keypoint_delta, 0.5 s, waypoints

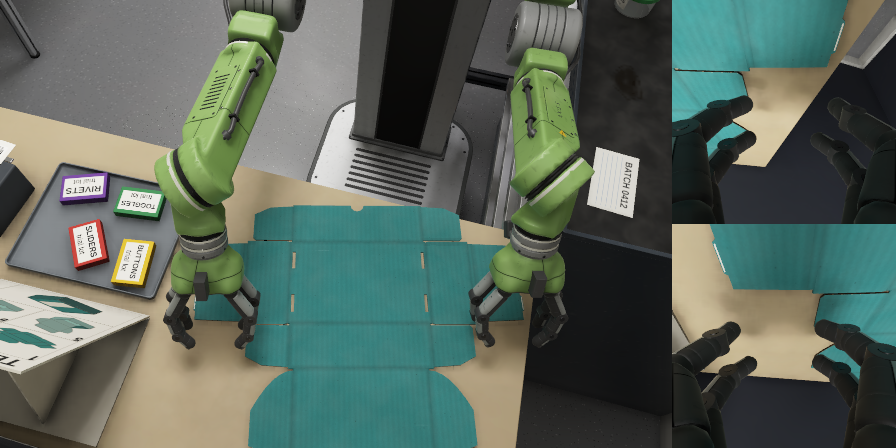R -155 792 243, 0 88 -47, 100 0 0, 65, tips 18 -46 147, 18 35 147, -18 35 147, -18 -35 147. L 269 791 248, 0 88 -47, 100 0 0, 66, tips 18 46 147, 18 -35 146, -18 -35 147, -18 35 147. Base. Camera 841, 2 88 47, 100 -2 0

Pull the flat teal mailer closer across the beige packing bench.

R499501498534501500468501500t500522500i500488500m500488500r500512500 L499502497466500501532500501t500478500i500512500m500511500r500489500 B500500500
